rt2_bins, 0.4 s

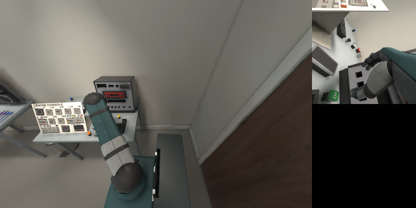R 507 -572 134, 5 -47 -88, 81 -49 31, 64, tips 15 7 124, 21 86 125, 4 86 125. Base. Head -86 45. Camera -55 91 902, 4 -71 -70, -100 -6 0

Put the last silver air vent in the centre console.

0 169 151 94 156 164 157 84 128 128 128 128 128 128 128 128 128 128 128 128 128 128
